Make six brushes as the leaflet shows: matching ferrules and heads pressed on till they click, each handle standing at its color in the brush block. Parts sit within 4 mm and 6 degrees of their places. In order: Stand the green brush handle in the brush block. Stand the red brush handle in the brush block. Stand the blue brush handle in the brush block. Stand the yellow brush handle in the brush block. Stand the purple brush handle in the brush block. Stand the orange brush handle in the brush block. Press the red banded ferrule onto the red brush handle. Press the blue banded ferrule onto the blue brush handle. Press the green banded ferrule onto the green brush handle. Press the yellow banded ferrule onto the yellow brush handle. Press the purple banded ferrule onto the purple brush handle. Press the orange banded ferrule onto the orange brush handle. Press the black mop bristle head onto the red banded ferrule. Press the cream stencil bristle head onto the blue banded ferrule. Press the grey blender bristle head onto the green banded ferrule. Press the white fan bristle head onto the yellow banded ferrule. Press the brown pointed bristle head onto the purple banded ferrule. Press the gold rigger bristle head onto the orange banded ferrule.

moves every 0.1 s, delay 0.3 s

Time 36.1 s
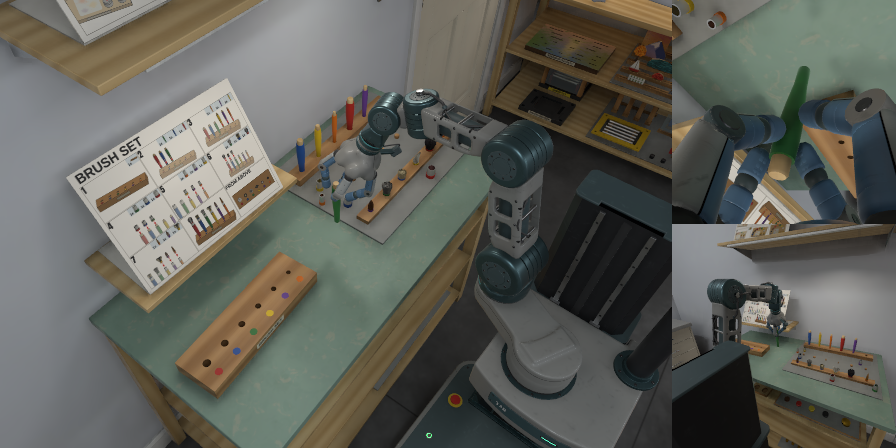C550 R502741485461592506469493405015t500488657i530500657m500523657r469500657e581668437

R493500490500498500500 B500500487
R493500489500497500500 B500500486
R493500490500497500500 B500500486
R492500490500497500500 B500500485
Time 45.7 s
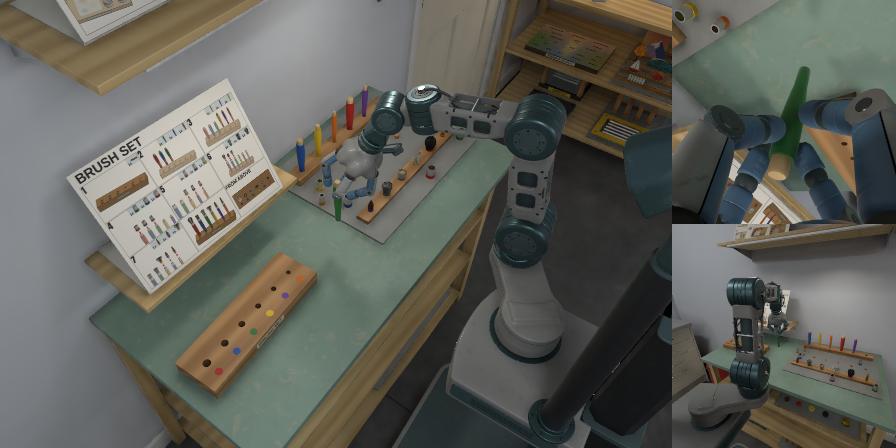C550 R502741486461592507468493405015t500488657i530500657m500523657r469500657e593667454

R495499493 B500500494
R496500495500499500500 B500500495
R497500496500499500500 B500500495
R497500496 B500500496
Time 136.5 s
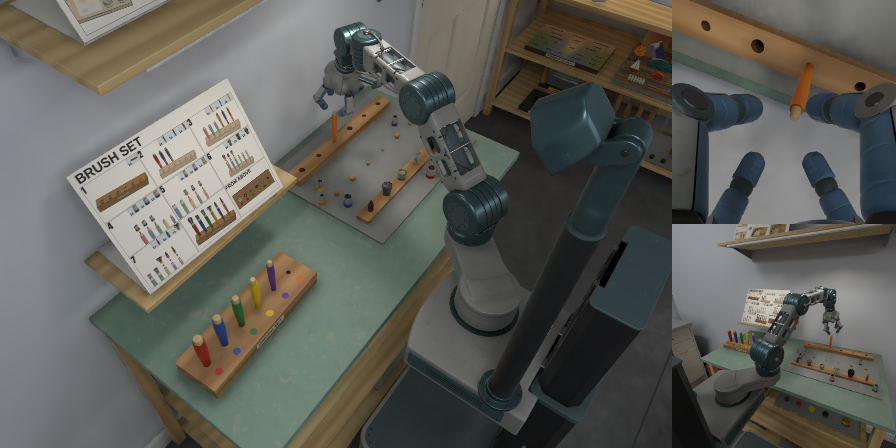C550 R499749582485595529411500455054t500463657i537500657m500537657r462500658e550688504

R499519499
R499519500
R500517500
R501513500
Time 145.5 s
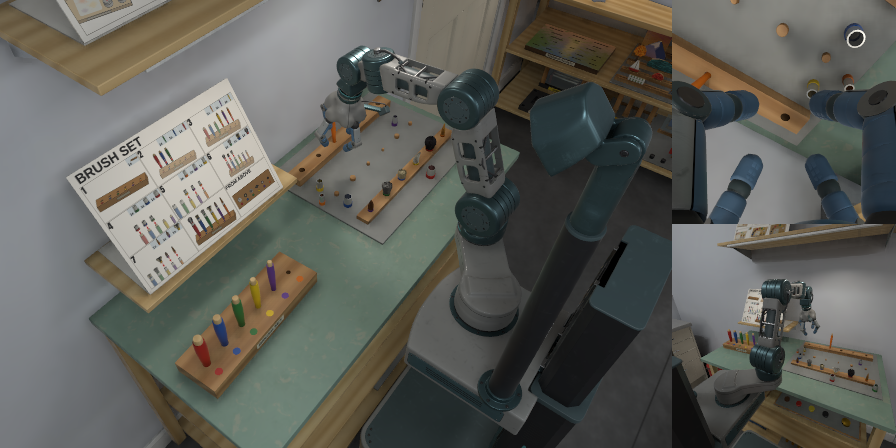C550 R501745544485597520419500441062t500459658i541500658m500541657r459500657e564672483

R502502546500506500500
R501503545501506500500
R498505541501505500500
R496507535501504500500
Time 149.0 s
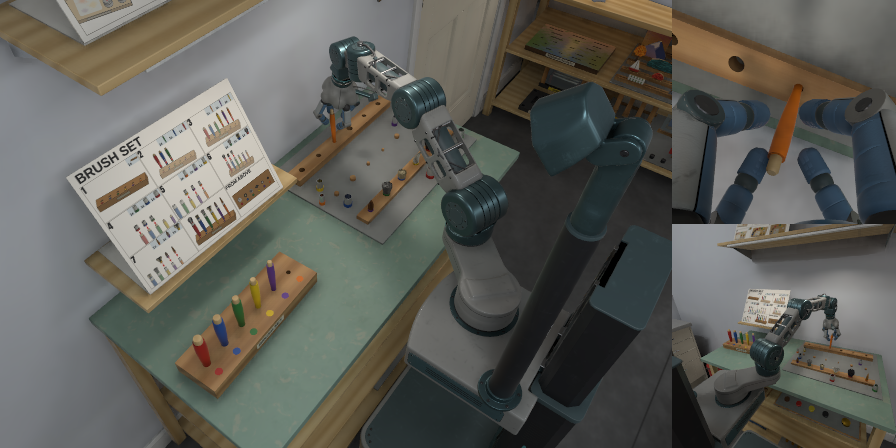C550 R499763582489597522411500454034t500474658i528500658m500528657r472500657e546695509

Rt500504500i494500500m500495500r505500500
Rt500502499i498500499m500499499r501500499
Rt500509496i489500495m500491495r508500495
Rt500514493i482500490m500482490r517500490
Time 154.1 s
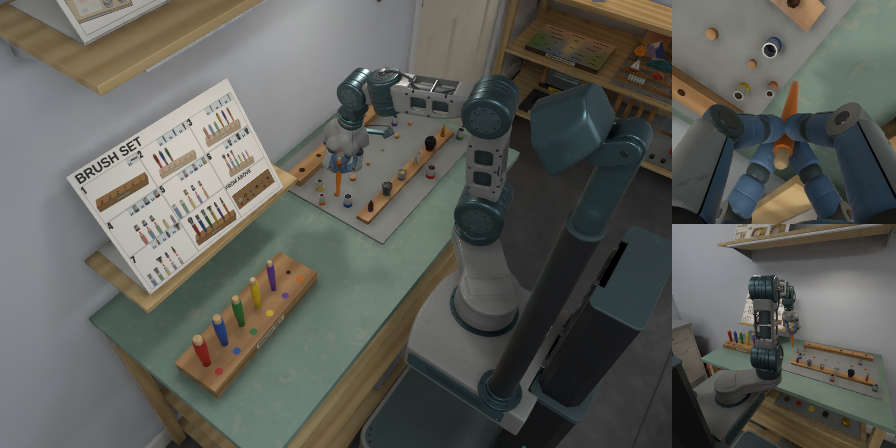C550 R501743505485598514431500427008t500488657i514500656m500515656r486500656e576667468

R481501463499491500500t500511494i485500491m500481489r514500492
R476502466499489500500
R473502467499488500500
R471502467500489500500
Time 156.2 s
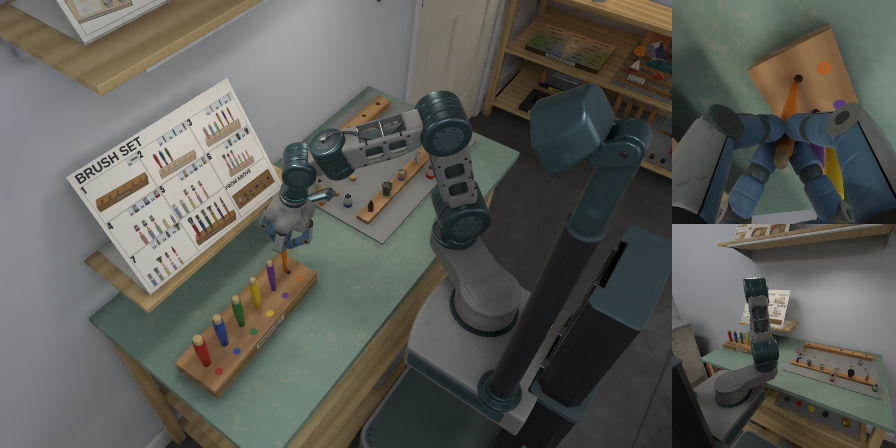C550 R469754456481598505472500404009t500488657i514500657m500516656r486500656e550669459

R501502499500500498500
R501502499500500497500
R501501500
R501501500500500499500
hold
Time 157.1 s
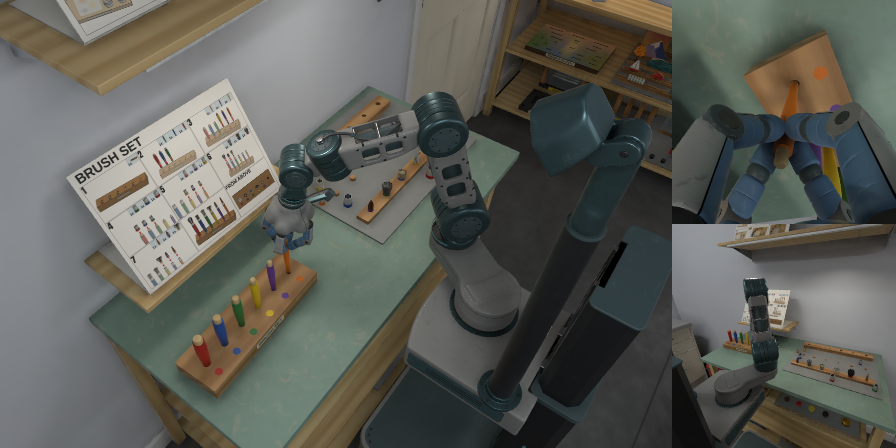C550 R470755456484599505472501404009t500488657i514500657m500516656r486500656e549670459

R501500500
hold
R501501499
R500502499
R500502500
R500503500
R500504500
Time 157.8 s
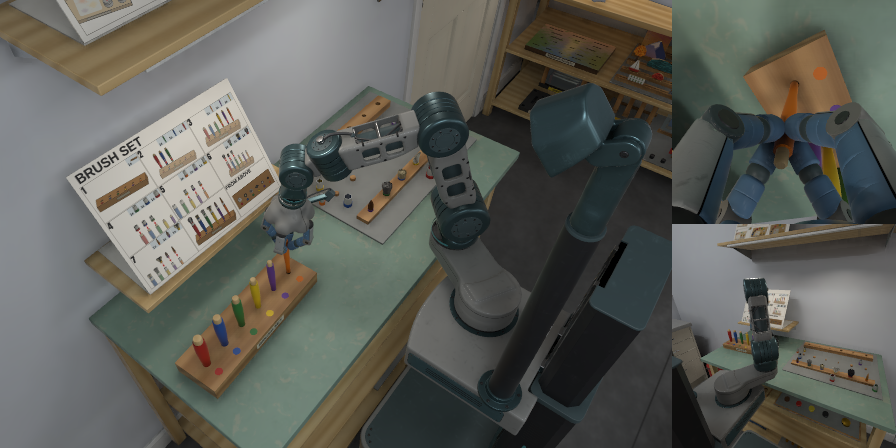C550 R470756456484599505472501404009t500488657i514500657m500516656r486500656e549670459

R500505500
R501506500
R501507500
R500508500
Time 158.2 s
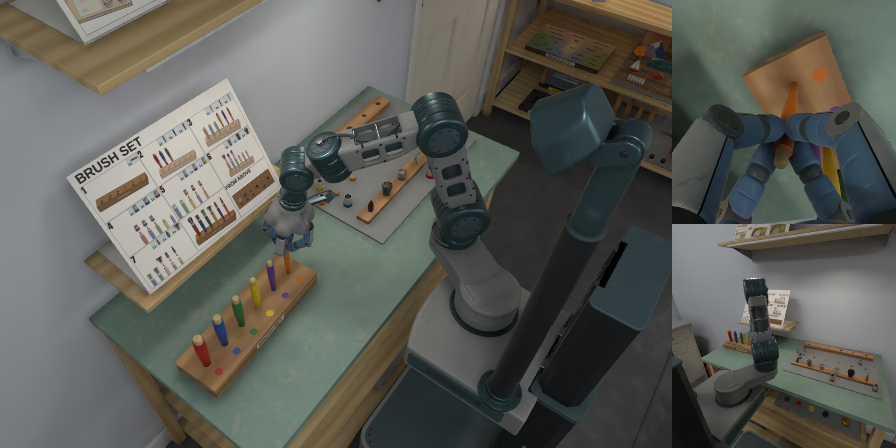C550 R470757455484599505472501404009t500488657i514500657m500516656r486500656e548670459

R499508499
R500507499
R500506500
R500505501
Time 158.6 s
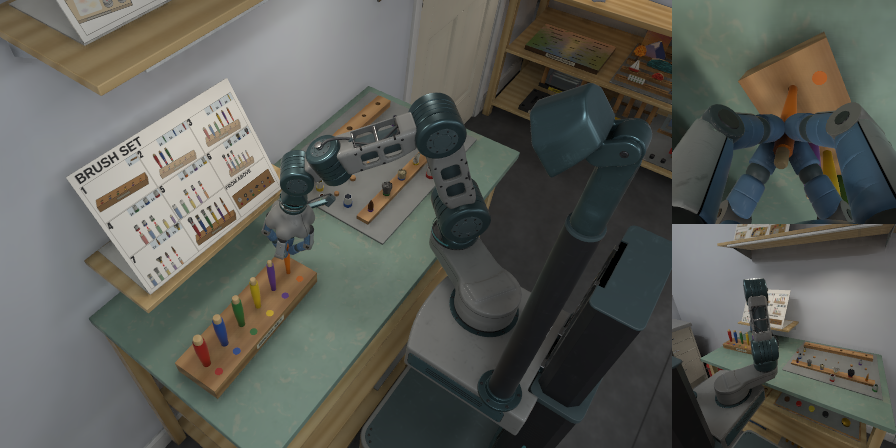C550 R470760455484599505472501404009t500488657i514500657m500516656r486500656e547671459

R500504501
R500502500
Rt500512494i484500491m499479488r515500492
Rt500514492i481500489m499477485r518500490
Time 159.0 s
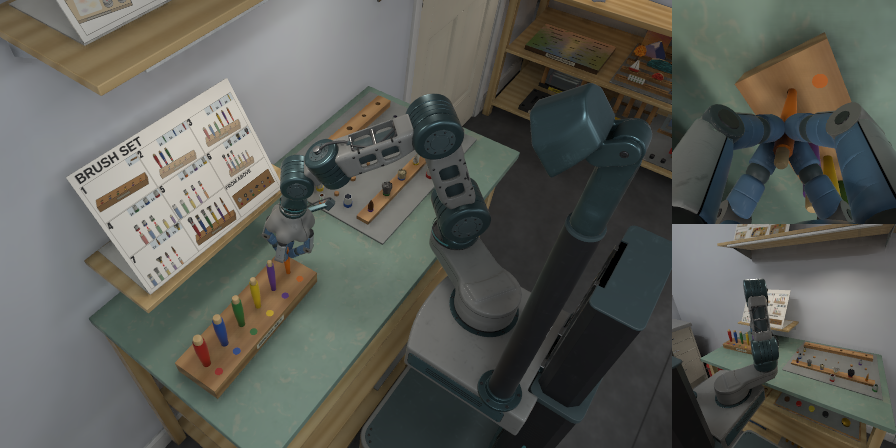C550 R470763455484599505472501404009t500488657i514500656m500516656r486500656e546671459

Rt500516491i479500487m499474483r520500488
Rt500513493i483500490m499479488r516500491
Rt500504498i494500497m500493496r506500497
Rt500499500i501500500m500501500r499500500
Rt500497500i504500500m500503500r497500500
Rt500495500i505500500m500505500r495500500
Rt500482500i518500500m500518500r482500500
Rt500479500i518500500m500519500r481500500
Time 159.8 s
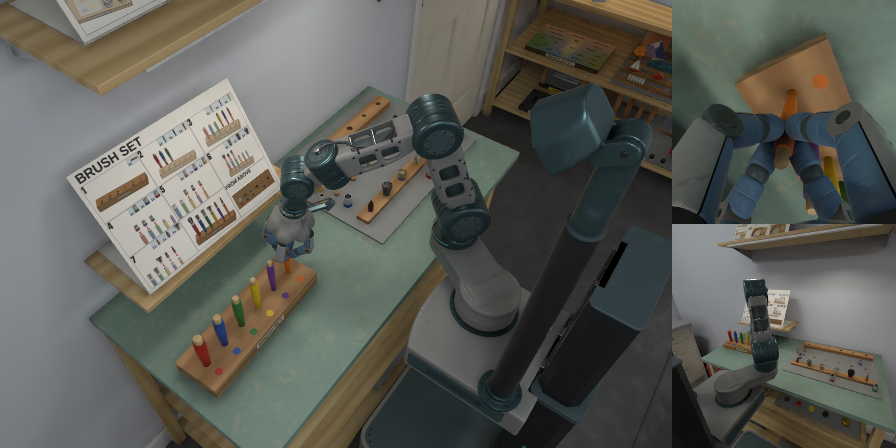C550 R470763455484599505472501404012t500486657i515500657m500518657r484500657e546671459

Rt500485501i514500501m500513501r486500501
hold
hold
hold
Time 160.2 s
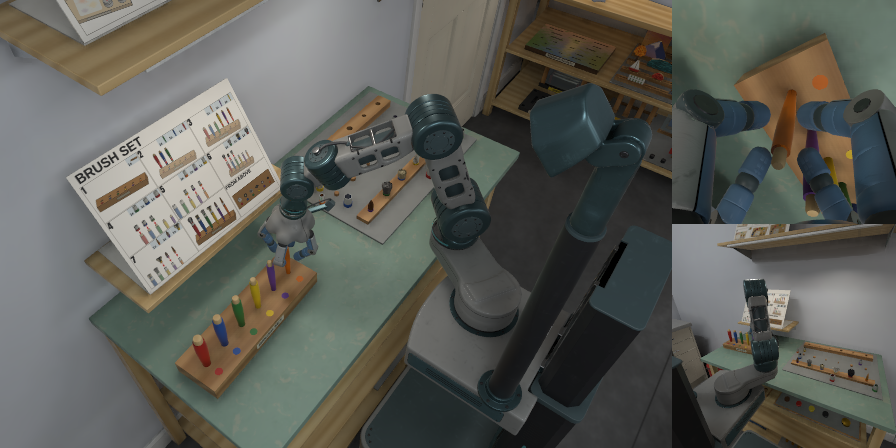C550 R470763455484599505472501404049t500466657i532500657m500534657r467500657e546671459

Rm500499500
hold
R500497500
R500494500
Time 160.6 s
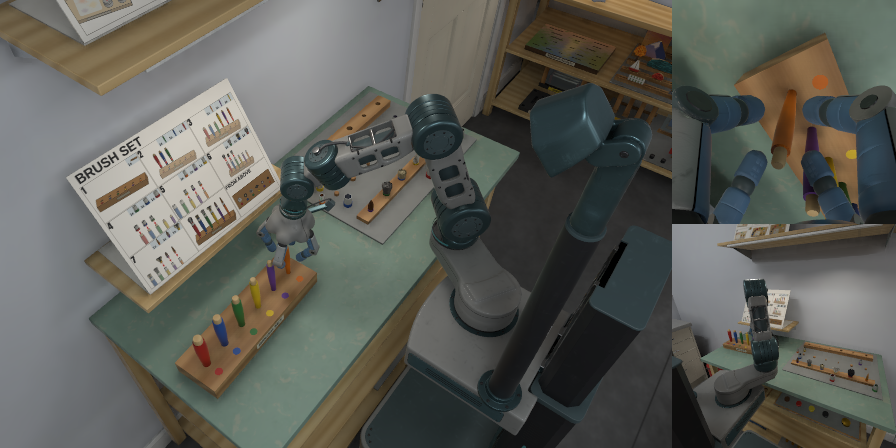C550 R470763455484599505472501404051t500465658i534500658m500535658r465500657e546671459

R500488500
R501483500
R500478500
R500477500
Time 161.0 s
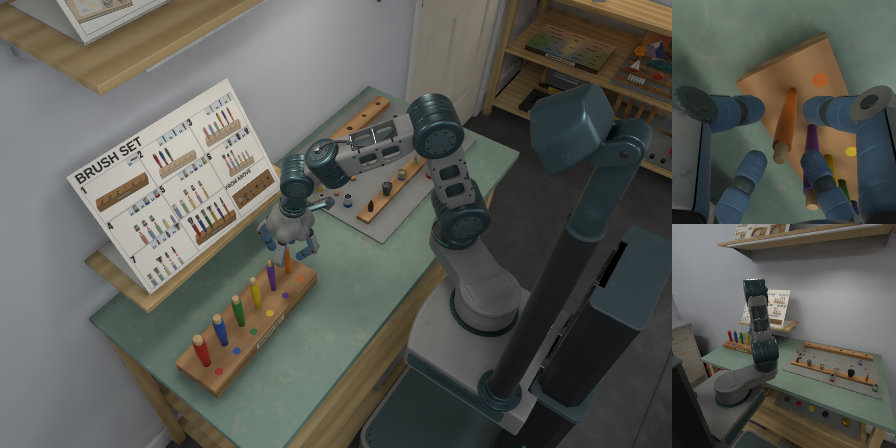C550 R470761455484599505472501404050t500465658i534500658m500535658r465500657e547670459

R500480500
R500484500
R500490500
R499494500
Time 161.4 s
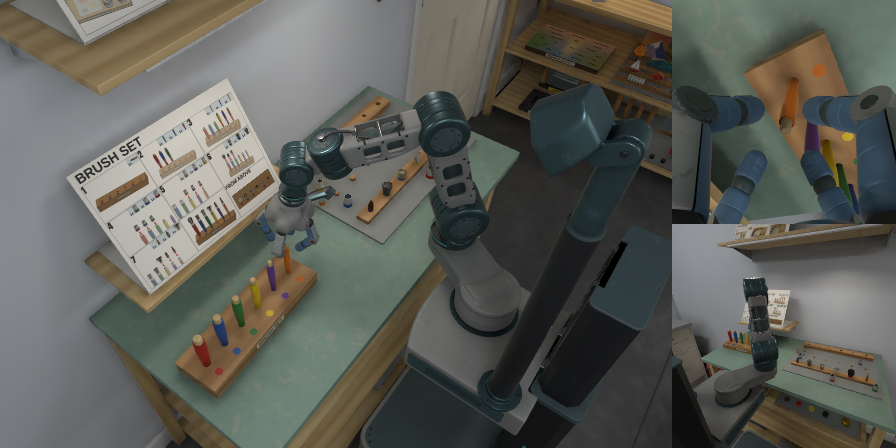C550 R470751455484599505472501404050t500465658i534500658m500535658r465500657e550669459

R500497500
hold
hold
hold
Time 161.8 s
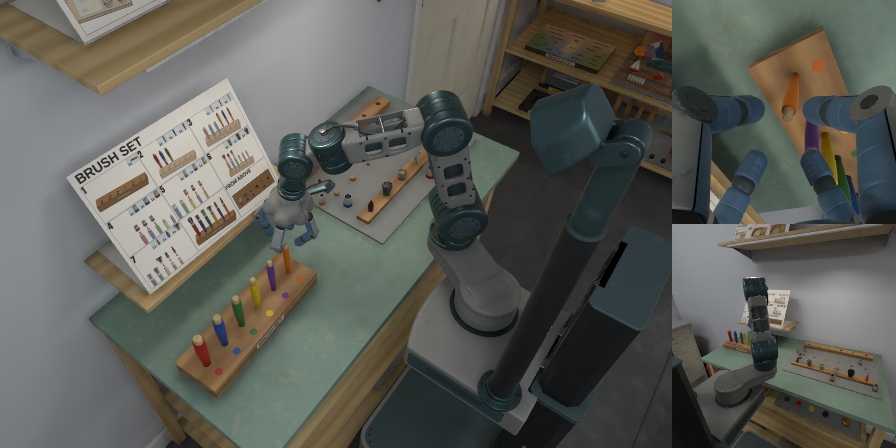C550 R470748455484599505472501404050t500465658i534500658m500535658r465500657e550669459

R503500503
R507500505500502499500
R513499509500504499500
R519498513499505499500
R527497519499507498500
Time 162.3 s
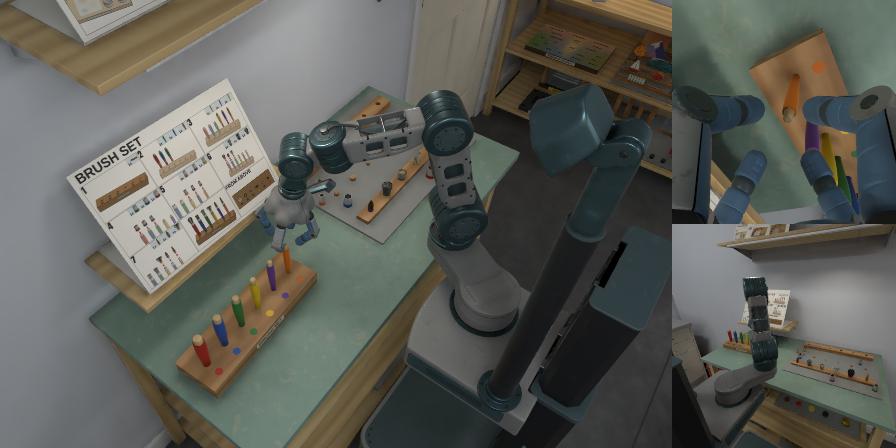C550 R471748456485599505471501404050t500465658i534500658m500535658r465500657e551669459

R533497524498510497500
R535498526498510497500
R535498527499510497500
R535499528499510497500
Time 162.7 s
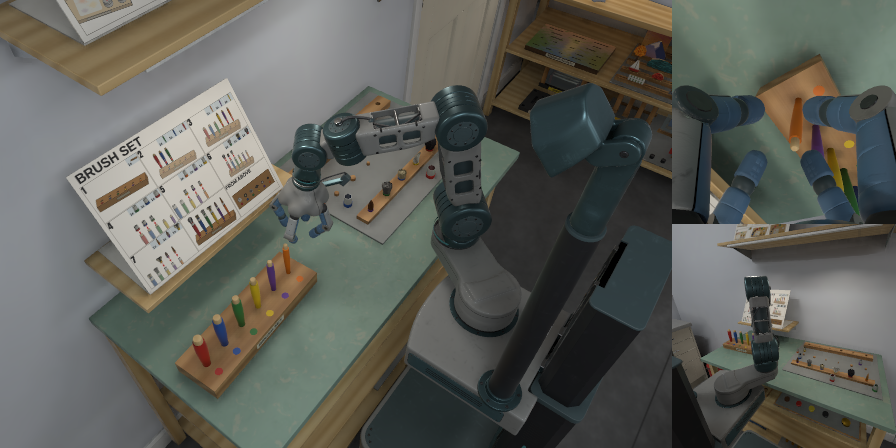C550 R482747464488599505461500408050t500465658i534500658m500535658r465500657e561667462

R534499527498510497500
R534500528498511498500
R533500528499511498500
R533501528499511498500
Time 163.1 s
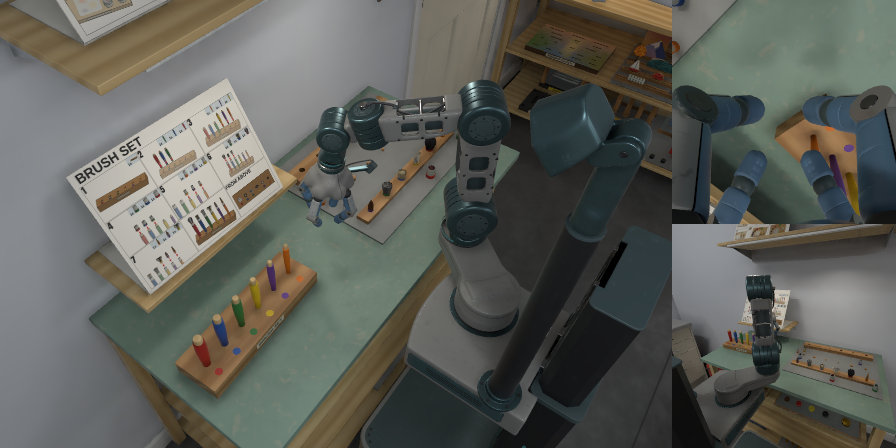C550 R497747476492600505448500415050t500465658i534500658m500535658r465500657e572667464

R532503528499511499500e521499503
R531504530499512499500
R531505531499512499500
R529505531499511499500
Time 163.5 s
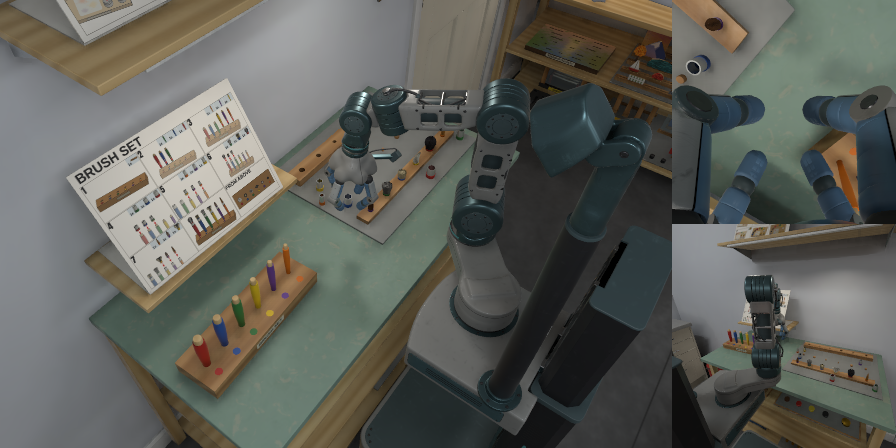C550 R511747488494600504434499425050t500465658i534500658m500535658r465500657e582666465

R529505531500511499500
R530505531500512499500
R530505531499512499500
R531506531499512500500
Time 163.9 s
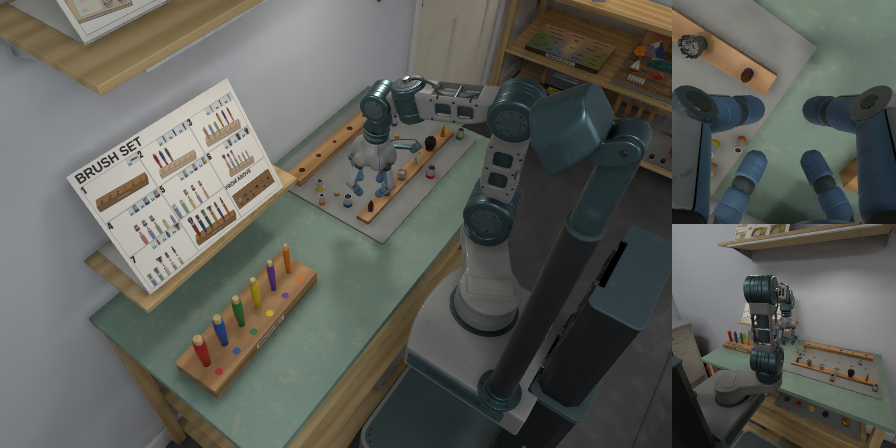C550 R524749502496600503422499437050t500465658i534500658m500535658r465500657e588666466

R532506531500512500500
R532506531500512499500
R531506532500511499500
R530506532500511499500
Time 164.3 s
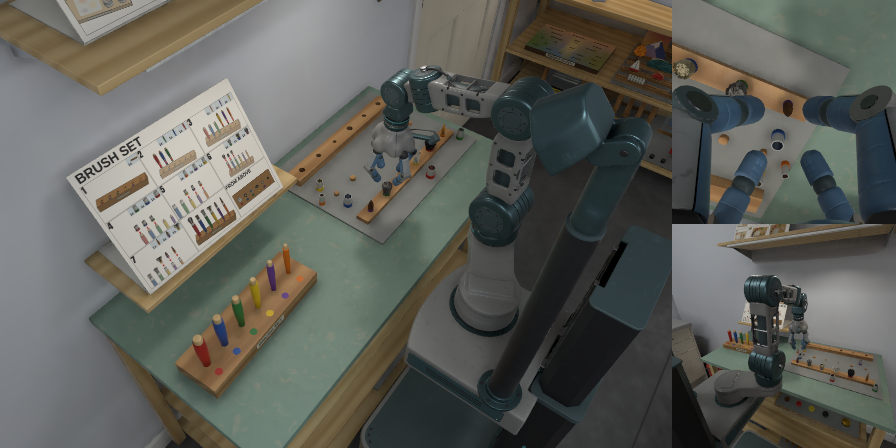C550 R537752515497600502412498452050t500465658i534500658m500535658r465500657e591666467

R530506531499512499500
R529506531499512499500
R530506531500512499500
R530506531500512499500e506505518
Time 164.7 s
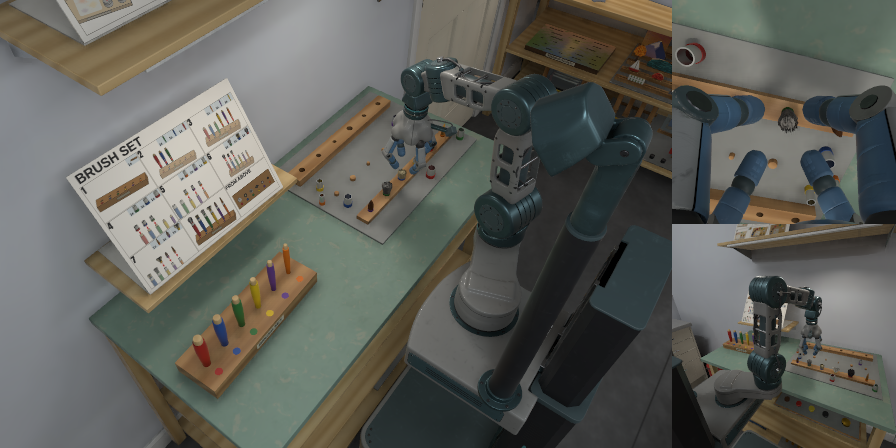C550 R551755529498600501405499468050t500465658i534500658m500535658r465500657e591667472

R529507530500511500500
R525512527500508500500
R519517523
R513518517501502499500
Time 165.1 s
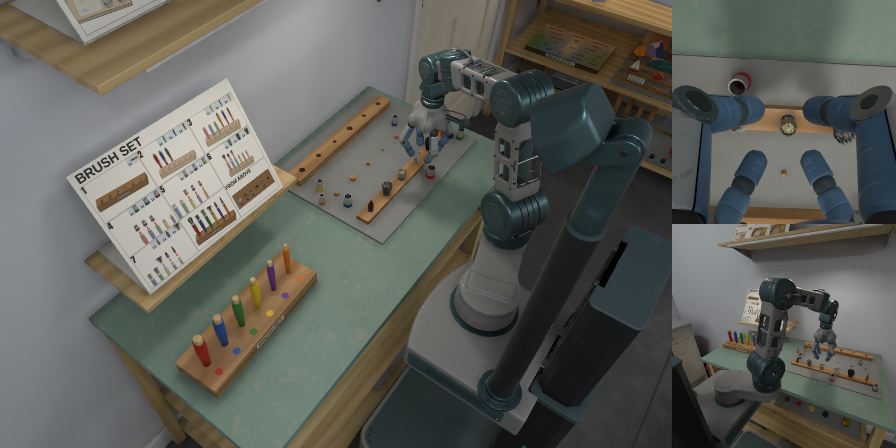C550 R563757542499600500401499484050t500465658i534500658m500535658r465500657e593669480

R510516512
R506512508
R504507504
R502503502
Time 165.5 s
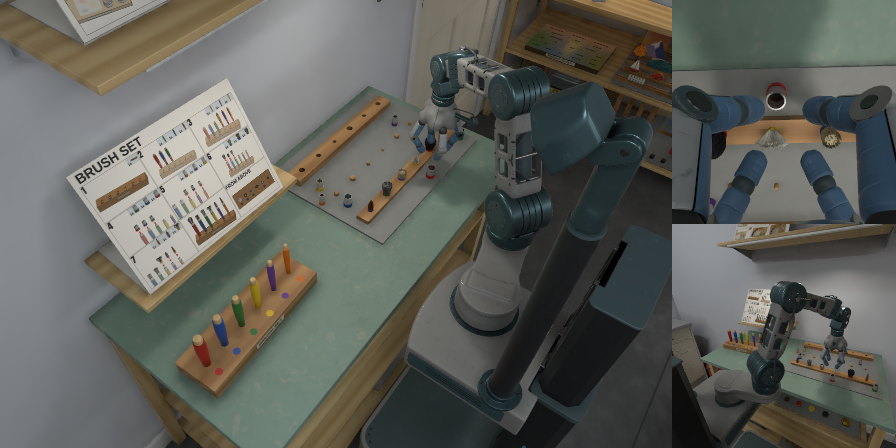C550 R570765550500600500401500489050t500465658i534500658m500535658r465500657e593672487

hold
hold
hold
hold
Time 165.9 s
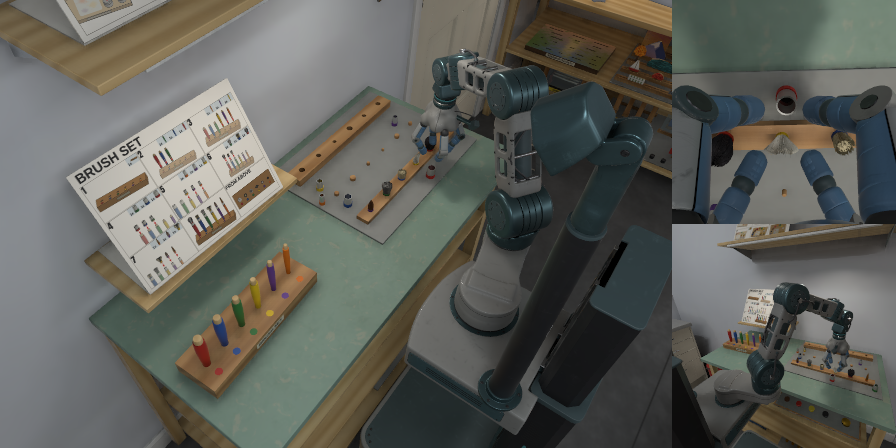C550 R571767551500600500401500489050t500465658i534500658m500535658r465500657e593673489

R499501499
R499504499
R499508499
R499511499
R500516499
R500519499
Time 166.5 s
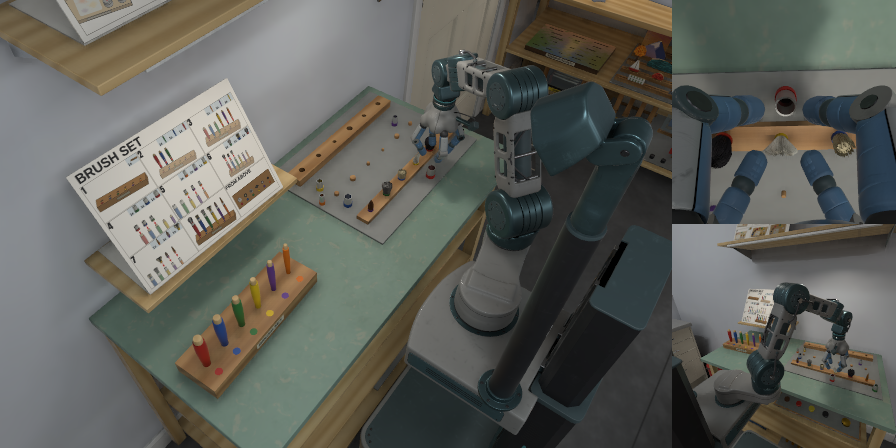C550 R570768551500600500401500489050t500465658i534500658m500535658r465500657e592673489

R500521498
R500521498
R500519499
R500517500
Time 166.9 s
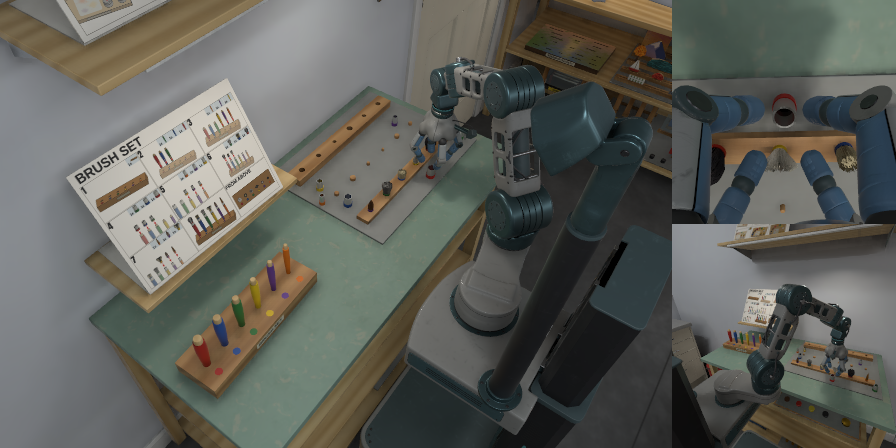C550 R570776550500600500401500489050t500465658i534500658m500535658r465500657e591675492

R500514500
R500511499
R500507500
R500505500
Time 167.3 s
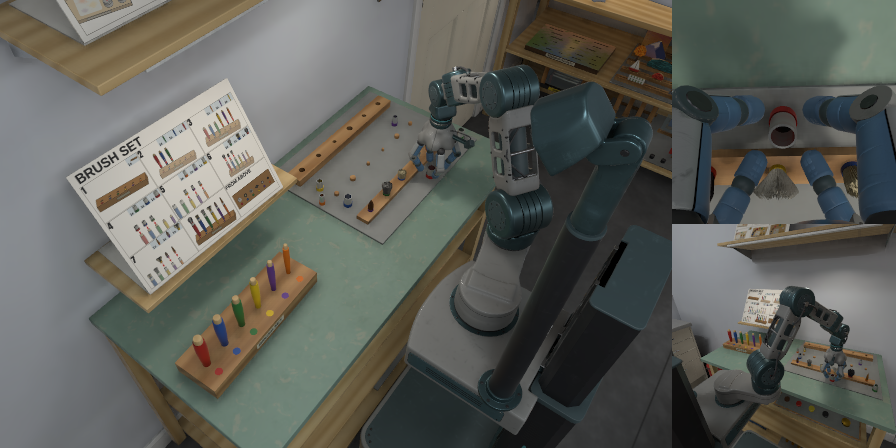C550 R570784550500600500401500489050t500465658i534500658m500535658r465500657e590677495

hold
hold
hold
Rt500513500i488500500m500488500r512500500
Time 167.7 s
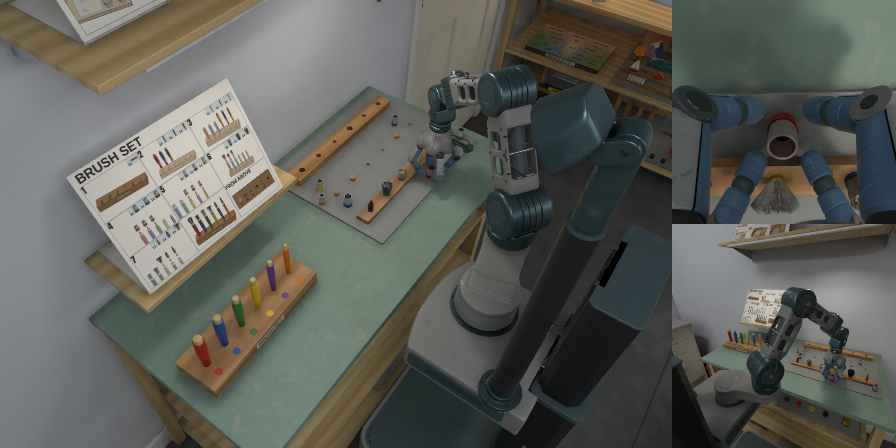C550 R570786550500600500401500489050t500465658i534500658m500535658r465500657e590677496

hold
Rt500514500i487500500m500487500r512500500
Ri494500500m500494500r506500500
Ri494500500m500494500r505500500
Rt500504498i496500498m500495498r504500498
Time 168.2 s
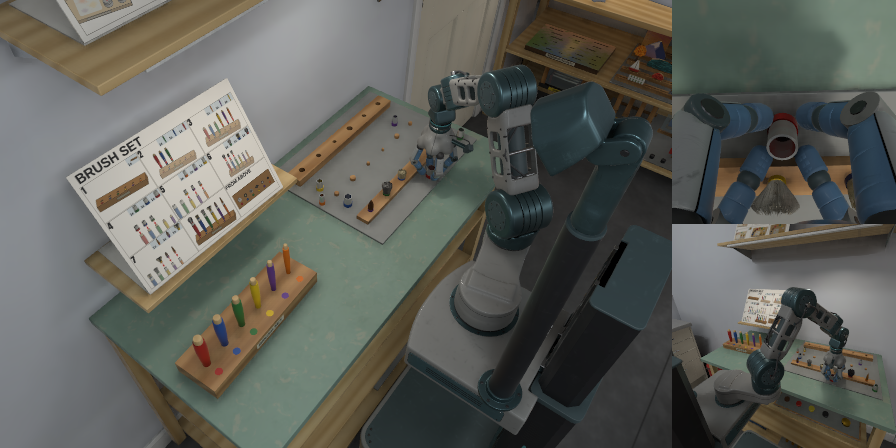C550 R570786550500600500401500489027t500478658i523500658m500524658r476500658e590677496

Rt500508495i489500494m500488494r511500494
Rt500511494i486500492m500484491r516500492
Rt500507496i491500495m500488494r510500495
Rt500509496i488500494m500485493r513500494
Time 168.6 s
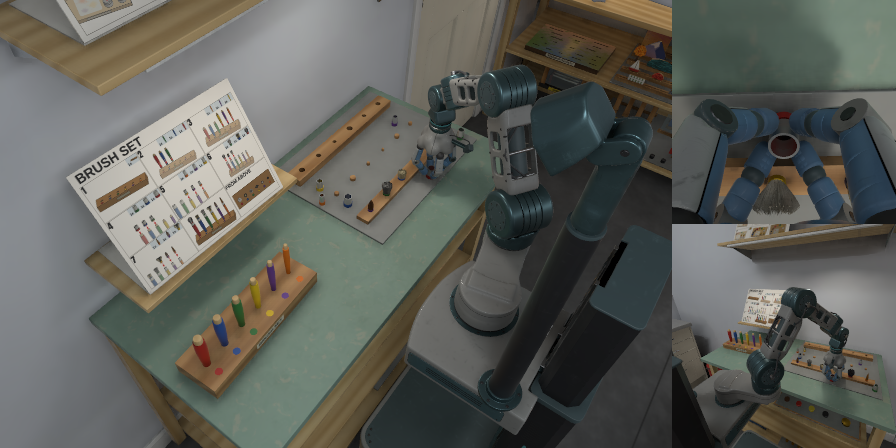C550 R570786550500600500401500489020t500482657i519500657m500521658r479500657e590677496

Rt500511495i486500493m500483491r516500492
Ri485500492m500482490r517500491
Rt500512494
hold
hold
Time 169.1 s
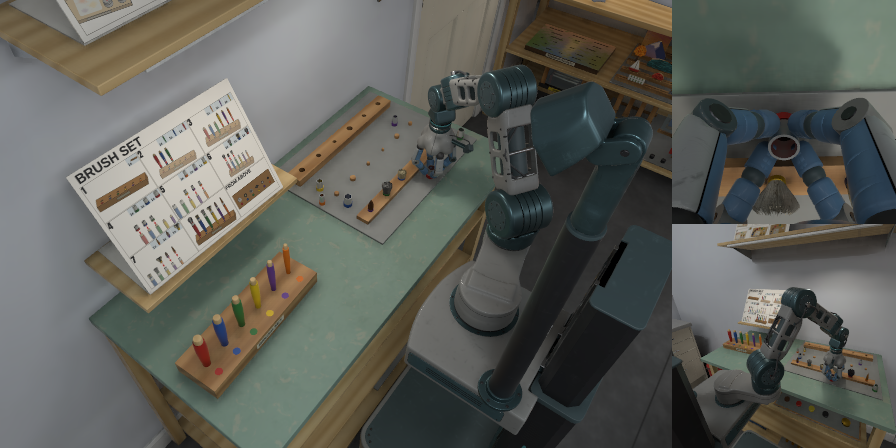C550 R570786550500600500401500489019t500482657i518500656m500520657r480500657e590677496

R500496500
R499491499i484500492m500481490r517500491
R499483499
R499476499
R498469497
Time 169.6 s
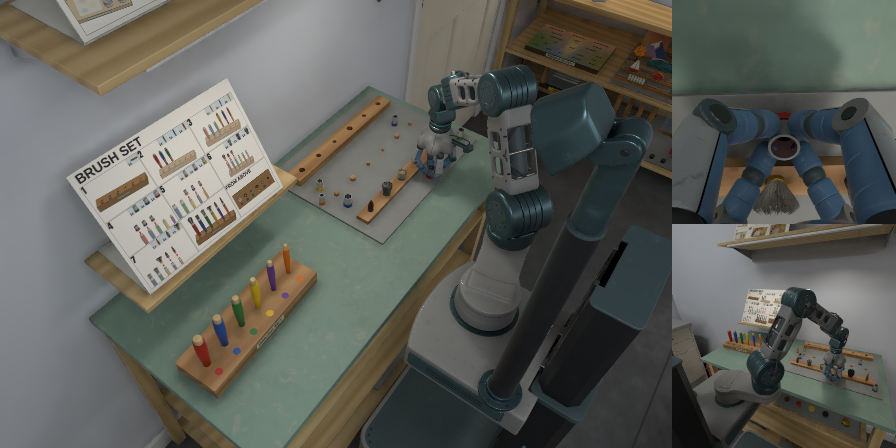C550 R570785550500600500401500489018t500482657i518500656m500520657r480500656e590677495

R494466494500499500500t500513494i483500491m500479489r519500490
R488471486499495500500t500514492i481500489m500477487r521500488
R482478477499491500500t500516492i478500488m500475485r524500487
R477484470500490500500t500517491i477500487m500473484r525500486
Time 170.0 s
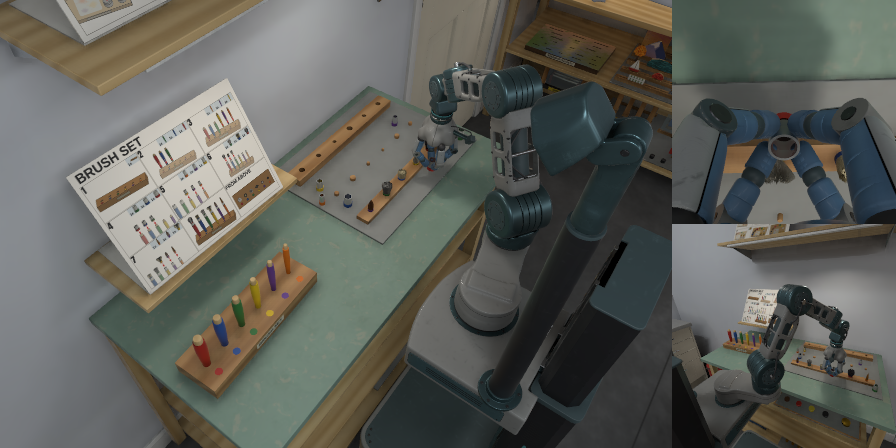C550 R570774549500600501401500489018t500482657i518500656m500520657r480500656e591673488

R474487466500489500500t500514493i480500489m500476486r522500488
R474489466499489500500t500513494i482500491m500478488r520500490
R474489467499489500500t500514493i481500490m500476487r521500489
R473489467499489500500t500516491i478500487m500474484r524500486
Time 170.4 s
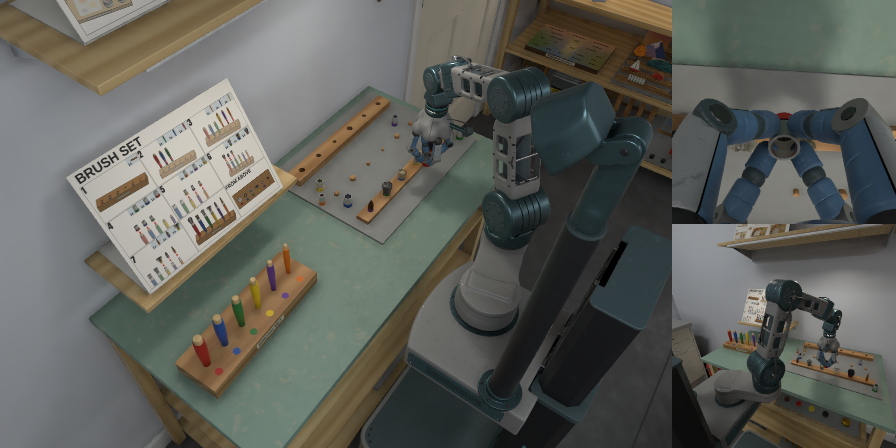C550 R561765539500600501403500476018t500483656i517500656m500520657r480500656e591669478

R472488466499489500500t500515492i480500489m500476486r522500488
R472488466499489500500t500512494i483500491m500479489r519500490e503499487
R473489466500489500500t500514493i481500490m500477487r521500489
R474488466499489500500t500515492i479500488m500474485r524500487
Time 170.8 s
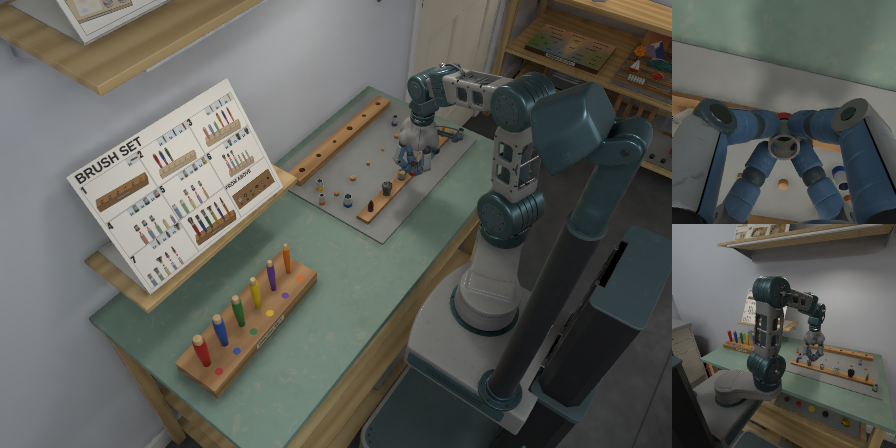C550 R550760524500600501408500461018t500483656i517500656m500520657r480500656e591667470

R473488465499489500500t500514493i481500489m500476486r522500488
R472489465499489500500t500512495i484500492m500479489r518500491
R473489465499489500500t500514493i481500490m500477487r521500489
R473489465499489500500t500512494i484500492m500480489r518500491
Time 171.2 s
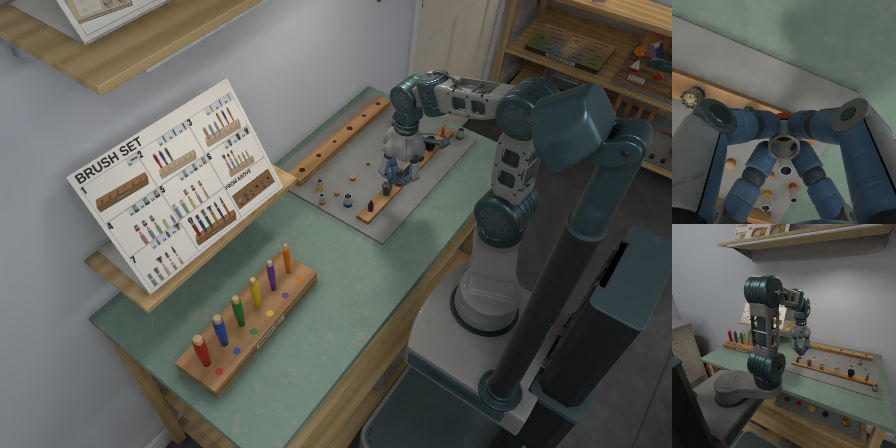C550 R539755509500600501416500446018t500483656i517500656m500520657r480500656e592666466

R474488465500489500500t500513493i482500490m500478487r520500489
R474487466500489501500t500515492i480500489m500476486r522500488
R474487467499489500500t500513494i483500491m500478488r520500490
R473489467499489500500t500514493i481500489m500476486r521500488
